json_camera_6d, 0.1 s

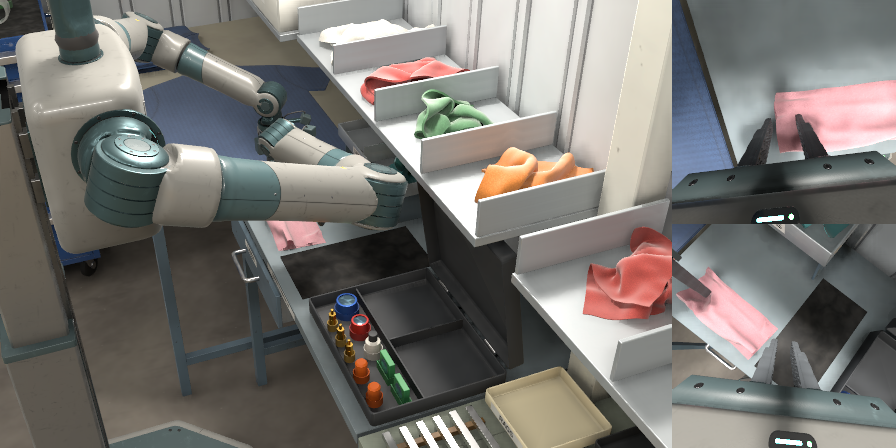R -45 -17 1890, 26 58 77, 77 35 -53, 24. L -149 -84 2159, 4 83 56, 36 51 -78, 43. Base. Camera 1191, -2 -81 -58
{"right": {"position": [-0.045, -0.017, 1.890], "rotation": [0.580, -0.731, 0.360, 0.773, 0.353, -0.527], "gripper": 0.024}, "left": {"position": [-0.149, -0.084, 2.159], "rotation": [0.934, -0.226, 0.276, 0.355, 0.509, -0.784], "gripper": 0.043}, "base": [0.000, 0.000, 0.000]}

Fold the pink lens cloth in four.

{"right": {"position": [-0.045, -0.017, 1.890], "rotation": [0.578, -0.731, 0.362, 0.774, 0.351, -0.527], "gripper": 0.024}, "left": {"position": [-0.149, -0.080, 2.161], "rotation": [0.934, -0.224, 0.278, 0.355, 0.501, -0.790], "gripper": 0.035}, "base": [0.000, 0.000, 0.000]}
